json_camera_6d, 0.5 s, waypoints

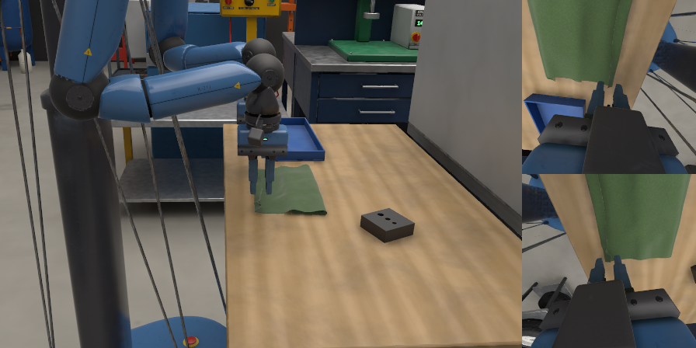R 0 25 1007, -3 93 38, 100 1 5, 20. L -10 -53 1192, -2 92 38, -100 0 -5, 20. Base. Camera 460, 2 -92 -38
{"right": {"position": [0.000, 0.025, 1.007], "rotation": [-0.045, -0.380, 0.924, 0.999, 0.006, 0.051], "gripper": 0.020}, "left": {"position": [-0.010, -0.053, 1.192], "rotation": [0.047, 0.385, -0.922, -0.999, -0.003, -0.053], "gripper": 0.020}, "base": [0.000, 0.000, 0.000]}

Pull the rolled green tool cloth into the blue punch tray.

{"right": {"position": [0.005, 0.028, 0.988], "rotation": [-0.045, -0.380, 0.924, 0.999, 0.007, 0.052], "gripper": 0.050}, "left": {"position": [0.003, -0.049, 1.180], "rotation": [0.046, 0.385, -0.922, -0.999, -0.005, -0.051], "gripper": 0.060}, "base": [0.000, 0.000, 0.000]}
